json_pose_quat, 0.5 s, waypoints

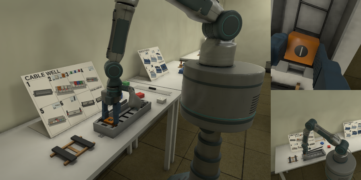R 291 417 50, 0 0 -100, -97 -24 0, 49. Base. Camera -299 871 469, 67 -66 -34, -70 -71 0
{"arm": {"position": [0.291, 0.417, 0.050], "rotation": [0.000, -0.787, 0.617, -0.001], "gripper": 0.049}, "base": [0.000, 0.000, 0.000]}

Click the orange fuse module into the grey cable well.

{"arm": {"position": [0.292, 0.415, 0.041], "gripper": 0.036}}
